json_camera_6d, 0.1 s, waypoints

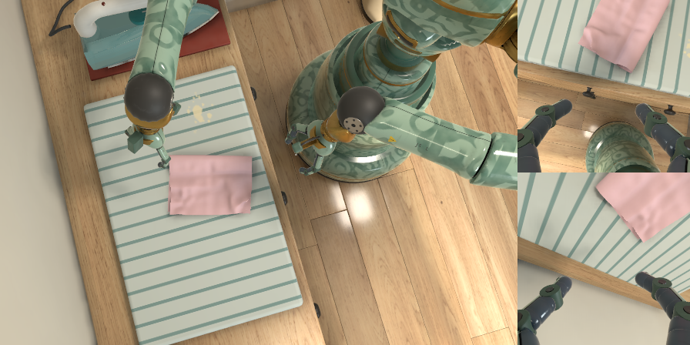R -187 -31 823, -21 42 88, 80 59 -9, 44, tips 0 -28 96, 0 27 97. L 64 -30 823, -46 33 82, -42 -90 13, 44, tips 0 28 96, 0 -27 97. Camera 970, 0 -16 -99
{"right": {"position": [-0.187, -0.031, 0.823], "rotation": [0.565, -0.686, 0.458, 0.798, 0.595, -0.094], "gripper": 0.044, "thumb": [0.000, -0.028, 0.096], "index": [0.000, 0.027, 0.097]}, "left": {"position": [0.064, -0.030, 0.823], "rotation": [-0.782, 0.289, -0.552, -0.421, -0.898, 0.125], "gripper": 0.044, "thumb": [0.000, 0.028, 0.096], "index": [0.000, -0.027, 0.097]}}

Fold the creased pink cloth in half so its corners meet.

{"done": true}
